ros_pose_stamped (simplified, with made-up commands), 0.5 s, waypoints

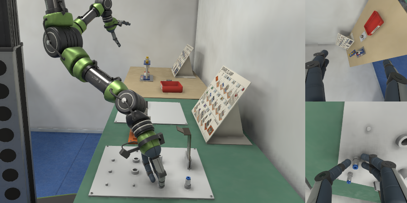R 386 -608 834, 27 -7 -96, -11 99 -10, 23, tips 0 -21 145, 12 19 147, -12 20 147. L 469 490 1189, 71 50 -50, -41 -28 -87, 126, tips 0 75 145, 12 -74 147, -12 -74 147. Base. Camera 160 -1295 1282, 27 92 -28, 96 -27 4
right_pose: {position: {x: 0.3860, y: -0.6080, z: 0.8337}, orientation: {x: -0.060, y: 0.988, z: -0.044, w: 0.132}}
right_gripper: {position: 0.0234}
right_thumb: {thumb_x: 0.0000, thumb_y: -0.0210, thumb_z: 0.1454}
right_index: {index_x: 0.0115, index_y: 0.0194, index_z: 0.1467}
right_middle: {middle_x: -0.0115, middle_y: 0.0196, middle_z: 0.1467}
left_pose: {position: {x: 0.4687, y: 0.4899, z: 1.1893}, orientation: {x: -0.767, y: 0.400, z: -0.232, w: 0.446}}
left_gripper: {position: 0.1261}
left_thumb: {thumb_x: 0.0000, thumb_y: 0.0752, thumb_z: 0.1454}
left_index: {index_x: 0.0115, index_y: -0.0741, index_z: 0.1465}
left_middle: {middle_x: -0.0115, middle_y: -0.0741, middle_z: 0.1465}
base: {forward: 0.0000, left: 0.0000, turn_left: 0.000}

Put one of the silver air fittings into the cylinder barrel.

right_pose: {position: {x: 0.3861, y: -0.6083, z: 0.8337}, orientation: {x: -0.060, y: 0.988, z: -0.045, w: 0.133}}
right_gripper: {position: 0.0105}
right_thumb: {thumb_x: 0.0000, thumb_y: -0.0140, thumb_z: 0.1454}
right_index: {index_x: 0.0115, index_y: 0.0199, index_z: 0.1469}
right_middle: {middle_x: -0.0115, middle_y: 0.0072, middle_z: 0.1462}
left_pose: {position: {x: 0.4689, y: 0.4897, z: 1.1893}, orientation: {x: -0.766, y: 0.400, z: -0.232, w: 0.446}}
base: {forward: 0.0002, left: 0.0000, turn_left: 0.000}
